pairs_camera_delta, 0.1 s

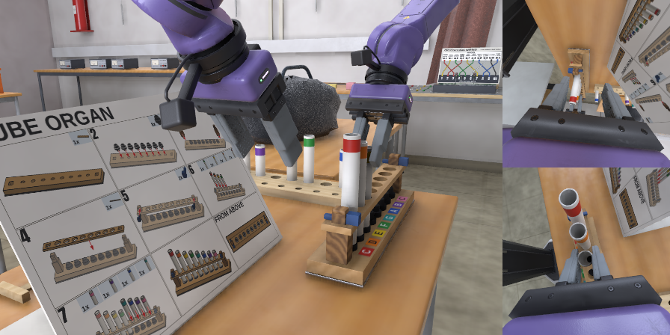R 185 -18 698, -31 92 -23, -82 -13 55, 24. L 17 -24 510, 39 66 64, -77 -15 63, 62. Base. Camera 330, -2 -96 -27

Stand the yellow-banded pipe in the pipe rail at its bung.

R: position x=+0 y=+0 z=+0 rotation rx=+0.0 ry=+0.0 rz=+0.0 grip=+14 | L: position x=+0 y=+0 z=+0 | base forward=+0 left=+0 turn_left=+0.0
